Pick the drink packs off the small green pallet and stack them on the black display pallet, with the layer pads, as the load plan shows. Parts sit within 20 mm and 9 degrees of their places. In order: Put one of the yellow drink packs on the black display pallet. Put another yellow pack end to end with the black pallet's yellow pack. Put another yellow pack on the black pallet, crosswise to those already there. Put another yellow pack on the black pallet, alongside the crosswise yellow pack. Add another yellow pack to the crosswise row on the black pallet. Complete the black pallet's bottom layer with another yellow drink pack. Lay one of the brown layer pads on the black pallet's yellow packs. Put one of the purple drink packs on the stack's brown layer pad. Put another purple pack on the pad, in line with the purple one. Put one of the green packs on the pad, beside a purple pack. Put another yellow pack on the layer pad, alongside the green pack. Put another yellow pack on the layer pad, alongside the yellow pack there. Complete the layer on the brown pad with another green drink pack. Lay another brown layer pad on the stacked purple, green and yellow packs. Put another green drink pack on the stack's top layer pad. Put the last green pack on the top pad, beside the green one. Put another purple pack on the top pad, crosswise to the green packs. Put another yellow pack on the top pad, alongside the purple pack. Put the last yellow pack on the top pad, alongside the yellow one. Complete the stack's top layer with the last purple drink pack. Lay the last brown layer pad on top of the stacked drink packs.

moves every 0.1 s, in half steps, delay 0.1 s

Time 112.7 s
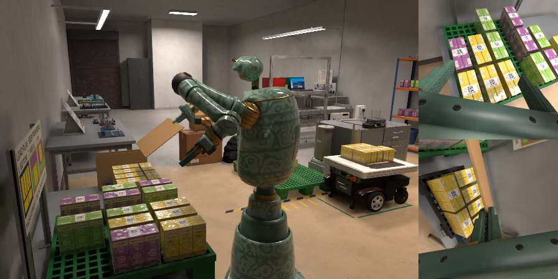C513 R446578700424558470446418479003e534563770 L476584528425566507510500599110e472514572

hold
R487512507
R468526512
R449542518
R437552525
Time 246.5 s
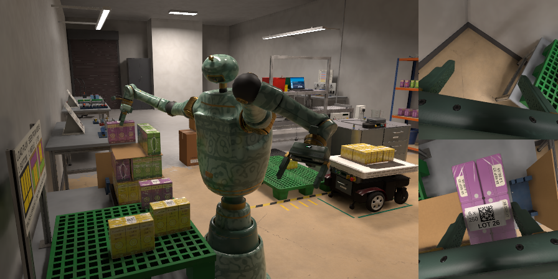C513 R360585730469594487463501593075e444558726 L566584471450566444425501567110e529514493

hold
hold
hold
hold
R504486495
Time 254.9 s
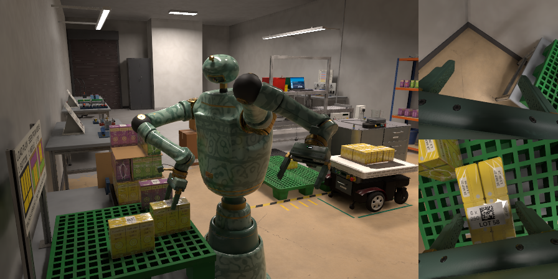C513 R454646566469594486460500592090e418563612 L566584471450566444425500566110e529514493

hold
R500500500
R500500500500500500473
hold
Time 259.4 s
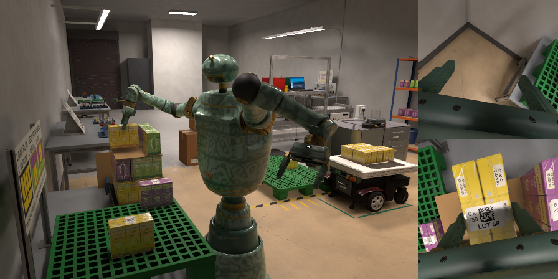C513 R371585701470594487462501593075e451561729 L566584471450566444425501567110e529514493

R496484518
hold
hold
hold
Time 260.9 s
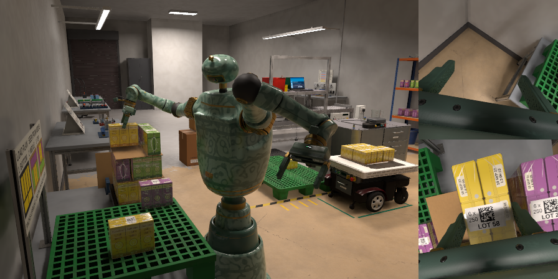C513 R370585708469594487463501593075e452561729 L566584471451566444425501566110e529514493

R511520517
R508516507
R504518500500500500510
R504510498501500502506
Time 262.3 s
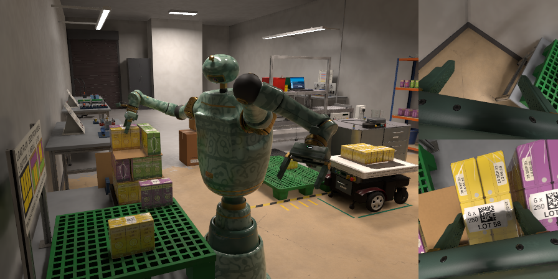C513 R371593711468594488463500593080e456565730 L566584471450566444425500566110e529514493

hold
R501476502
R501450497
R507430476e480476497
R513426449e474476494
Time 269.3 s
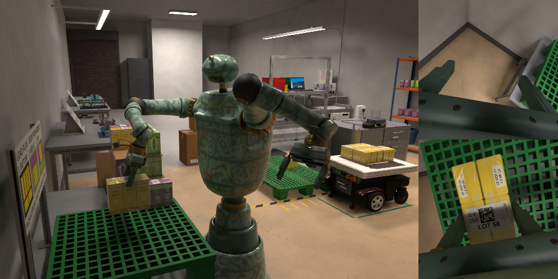C513 R412614555469594486461500592075e409544626 L566584471450566444425500567110e529514493

R467448602
R467450602
R467452602e495470610
R466452603e504474610
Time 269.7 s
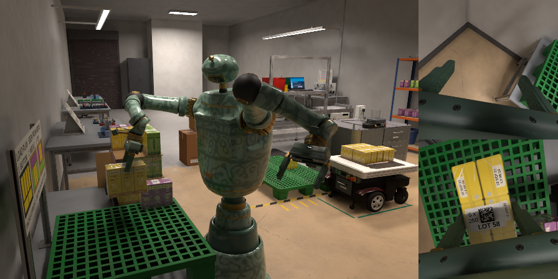C513 R405605577469594486461501592075e404538649 L566584471450566444425500567110e529514493

R468454602499502503500e511482611
R469454606e517492618
R469454606e530492621
R471456605e539498616
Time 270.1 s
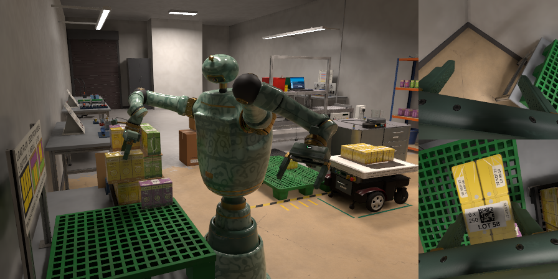C513 R398598599469594487461500592075e406535674 L566584471450566444425500567110e529514493

R473456604e546510612
R474456606e553522608
R475456608499502503500e559530602
R478458608e564540595
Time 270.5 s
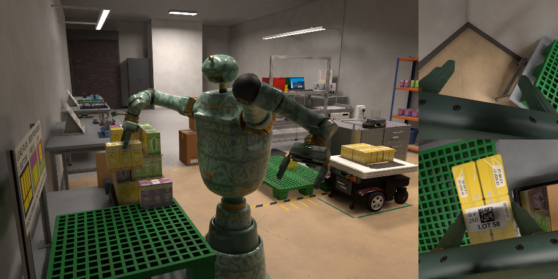C513 R392592621469594487461500592075e415538698 L566584471450566444425500567110e529514493

R479460607e568548586
R478464606496502502500
R478466608
R479470610
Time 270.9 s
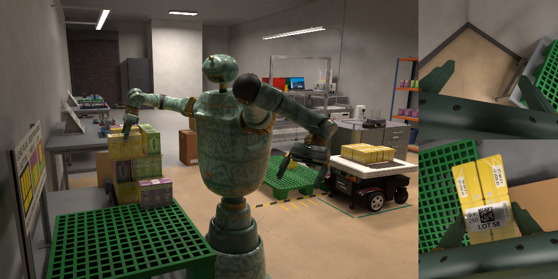C513 R388586645469594487462500592075e429547716 L566584471450566444425501567110e529514493

R476474609e564554542
R473478609
R471482605497504504500
R474486597499504503500
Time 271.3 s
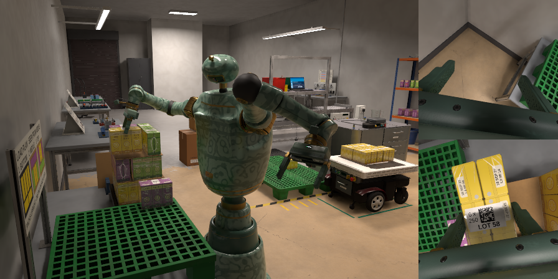C513 R382584668470594487462501592075e442558725 L566584471450566444425501567110e529514493

R478488585
R484488562e520516507
R490488540e515512506
R496486518e506502503
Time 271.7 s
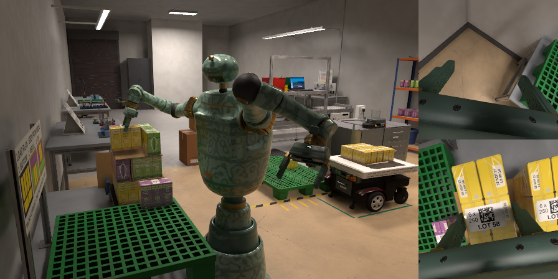C513 R378584684469594487463501593075e449561728 L566584471450566444425501567110e529514493

Re500502500
hold
R502486499
R504490503
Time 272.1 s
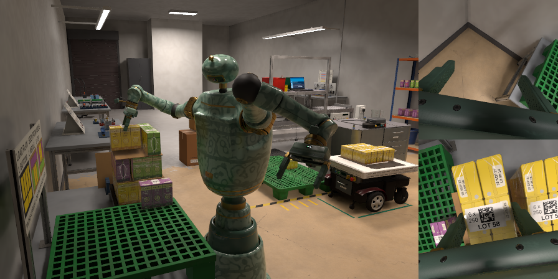C513 R377584686469594487463501593075e450562728 L566584471450566444425501566110e529514493

R508498510499500503500
R514510517
R515516519
R513518516
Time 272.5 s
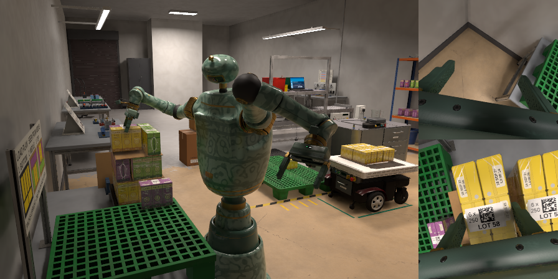C513 R378587688468594487463500593075e452564729 L566584471450566444425501566110e529514493

R508514507501500502500
R504518500501500502510
R504510498500500500506
hold
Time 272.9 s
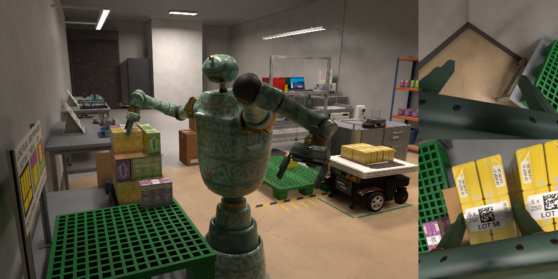C513 R379591689468594487463500593085e455566730 L566584471450566444425500566110e529514493

hold
hold
R501500502
hold
hold
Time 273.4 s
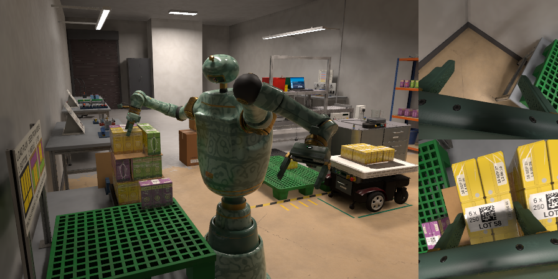C513 R380592689468594487463500593080e456567730 L566584471450566444425500566110e529514493

R501476502
R501452497
R503434476
R506430449500500500503
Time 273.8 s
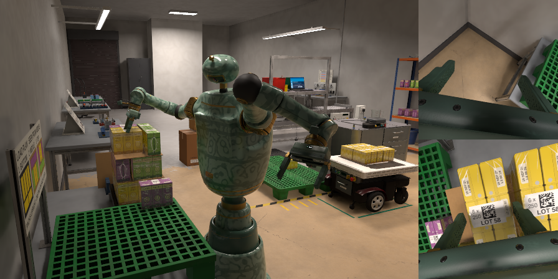C513 R380586689467594487463500593081e455564730 L566584471450566444425501566110e529514493

R507446421502496499500e445472480
R507474405502494499505
R504506400500492500500
R502532401500488500503
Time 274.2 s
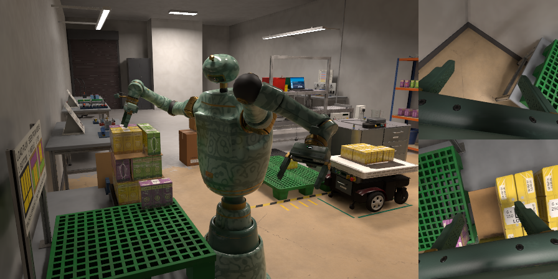C513 R381577674468594487461500592087e444558726 L566584471450566444425500566110e529514493

R499548407500486500500
R496560411500484500500
R496566413497486499500
R496570418497488499500
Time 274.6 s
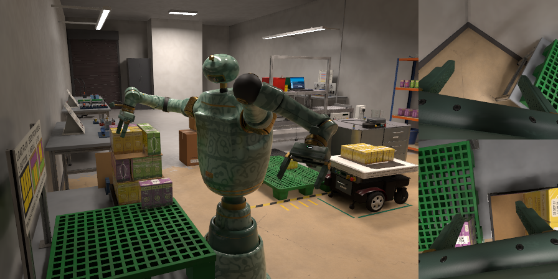C513 R380588652470594485452498587090e435552721 L566584471450566444425501566110e529514493

R497578424497490499500
R498582430498492501500
R498584435
R499586436497498499500
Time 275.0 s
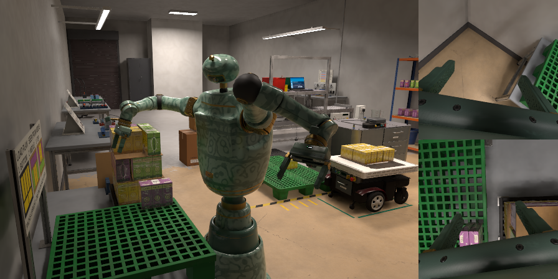C513 R379604636471594483446499584090e425547712 L566584471450566444425501566110e529514493

R500578445e458492448
R500566454e465496449
R500546468
R503532480
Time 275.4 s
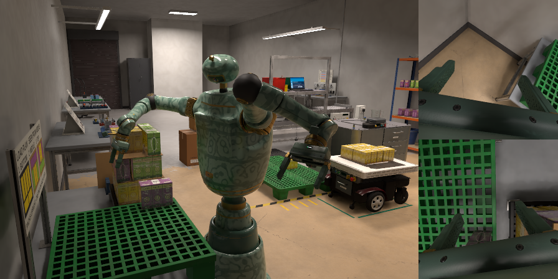C513 R379620624472594483446499584090e416545701 L566584471450566444425501566110e529514493

R501516490
hold
hold
hold
B499502499
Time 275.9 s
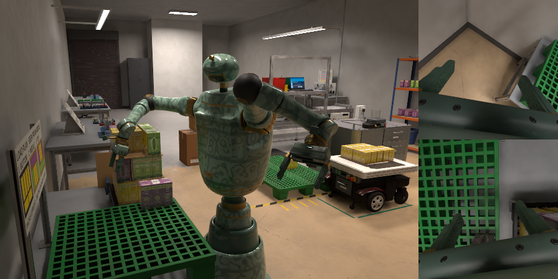C513 R379623622471594482446500584090e414546697 L566584471450566444425500566110e529514493

B496507494
B491514488
B486521482
B482527477
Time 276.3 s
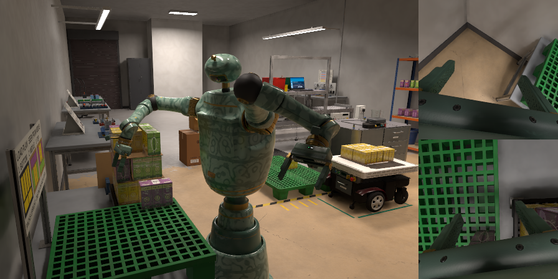C513 R383623624471594483448500585090e419546698 L567584468449566445427501568110e530514491

B479533472
B477537469
B475539467
B475539467
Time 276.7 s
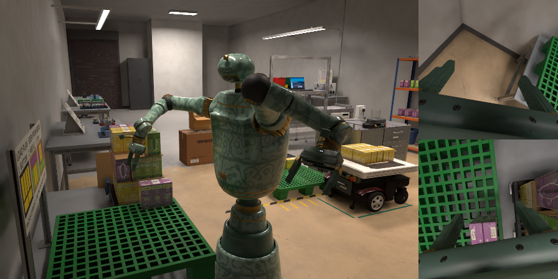C513 R400623630469594485456500590090e440546701 L570584459445566450433501574110e535514486

B475538467
B477536469
B480532473
B483526478
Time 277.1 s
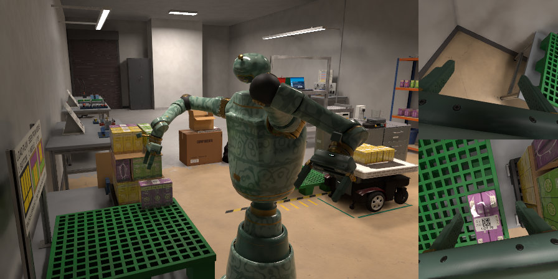C513 R420622635468594488464500593090e466546701 L572584448440566455440500580110e540514478

B487520484
B492513490
hold
hold
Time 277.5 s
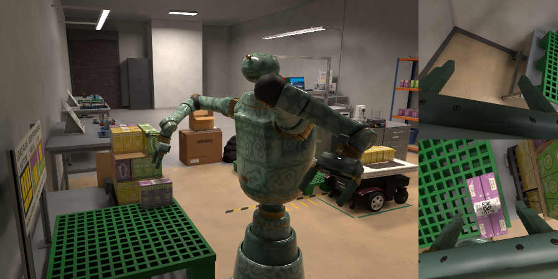C513 R429622636467594489468500595090e480546700 L573584443438566458444500583110e542514474

hold
hold
hold
hold
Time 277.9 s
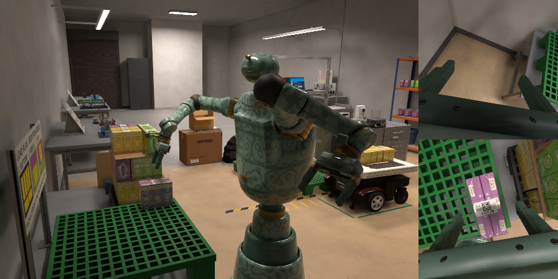C513 R428623636468594489468500595090e481546700 L573584443438566458444500583110e542514474

hold
R500518497
R499536493500498500500
R499554490500496500500
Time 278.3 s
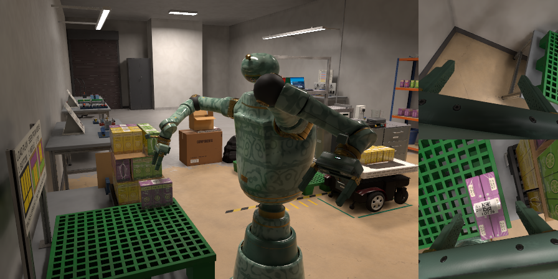C513 R428625636468594489468500595090e480546700 L573584444438566458444500583110e542514474

R498562489499496501500
R499560490
R500556494500498500500
R503552497500498500500
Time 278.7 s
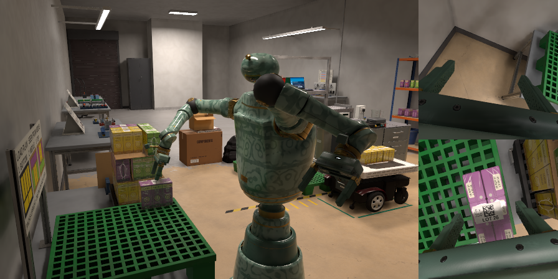C513 R428638634468594488466500594090e476551696 L573584444438566458444500583110e542514474

R501546499
R500536500e492510488
R501526501
R500514500
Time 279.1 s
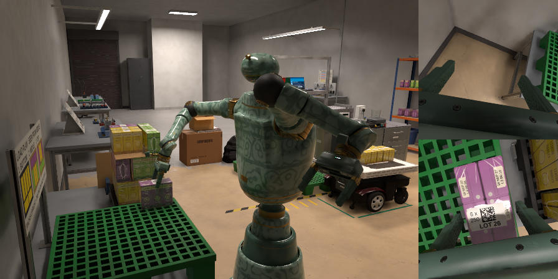C513 R428647634468594488465500594090e474555693 L573584443438566458444500583110e542514474

hold
hold
R501498501500500500473
hold
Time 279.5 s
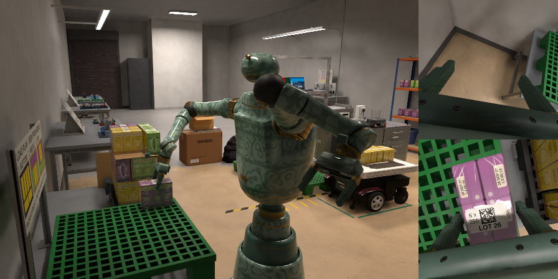C513 R428649633468594488465500594087e473556692 L573584443438566458444500583110e542514474

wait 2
R501494499
R501474499
R501446499
R499408490
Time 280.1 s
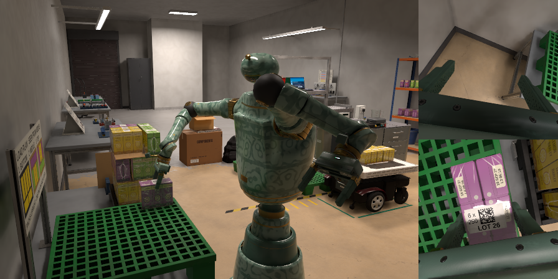C513 R428648634469594489465500594075e474555692 L573584444438566458444501583110e542514474

R505376479
R511376459e505454506
R515388440e492456488
R517400427e480462470
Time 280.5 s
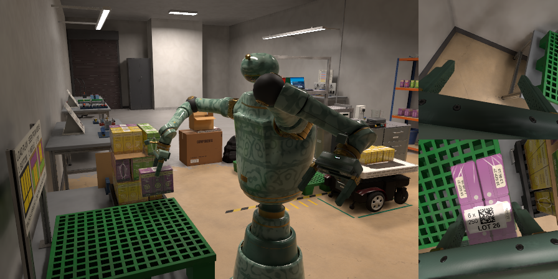C513 R429628630469595489465499594075e476547695 L573584444438566457444501583110e542514474

R517402421e477458464
R517404419e473454451
R518406417497496503500e474454445
R519408414e475458441
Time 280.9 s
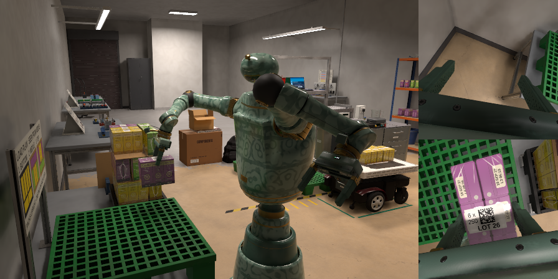C513 R433610615469595489465500594075e470539687 L573584444438566457444501583110e542514474

R516412414e480452437
R516414414e481454430
R517414413498498504500e486454426
R519414414e491452426
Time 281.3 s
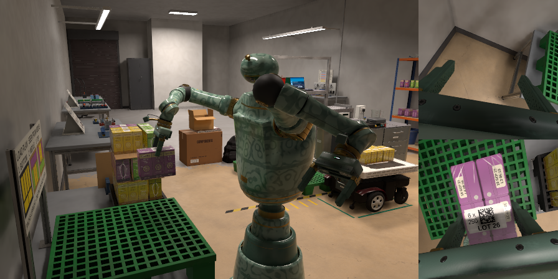C513 R436594596470595488464500593075e465530673 L573584443438566457444501583110e542514474

R520414416e497452423
R520414416e501456425
R521416417e508454424
R520416419e514454424
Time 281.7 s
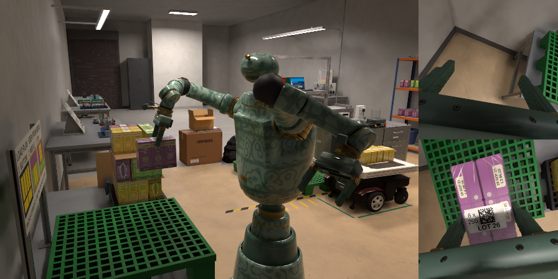C513 R439578578469595488464500593075e464520656 L573584443438566458444501583110e542514474

R520416421e518458423
R520422427e522462430
R519434438e522470439
R513450455e519478455
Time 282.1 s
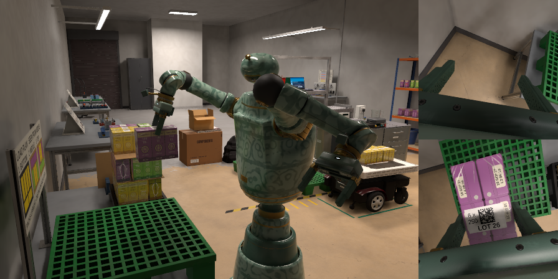C513 R443562561469594488464500593075e467512639 L573584443438566458444501583110e542514474

R509464472e514484471
R506478489e508492488
Re504494496
hold
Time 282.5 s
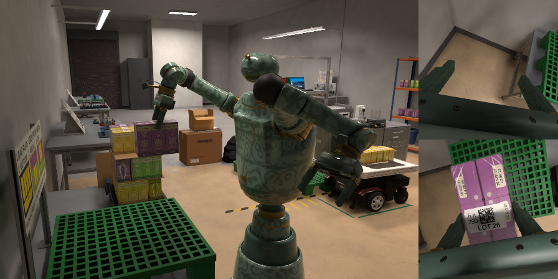C513 R445556553469594487463500593075e470509632 L573584443438566458444501583110e542514474

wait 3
R506488503
R508488503
hold
hold
